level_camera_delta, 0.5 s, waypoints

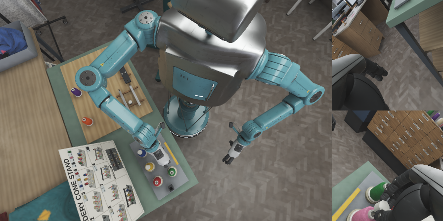R -36 795 18, 0 100 0, 53 0 -85, 15, tips 15 32 124, 21 63 125, 4 61 126. L 330 942 52, 0 100 0, 41 0 91, 96, tips 15 12 123, 21 -106 124, 4 -106 125. Base. Camera 928, -3 95 31, 100 3 0

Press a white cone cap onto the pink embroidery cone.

R498524499500500500486t501515495i499492497m501493497 L500500500 B500500500
